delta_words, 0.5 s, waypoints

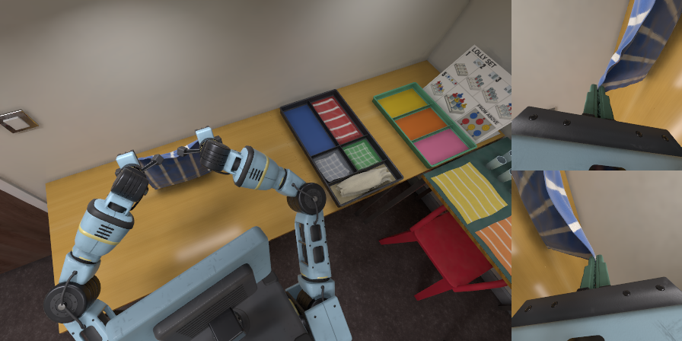R -153 773 527, -32 63 71, -26 -78 58, 2. L -368 773 433, -32 63 71, 26 78 -57, 2. Base. Camera 1943, 4 89 46, 100 -4 0

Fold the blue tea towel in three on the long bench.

R right 17 down 35 near 40 tipnear 4 tipright 2 close 2 L right 17 down 35 near 40 tipnear 4 tipright 2 close 2
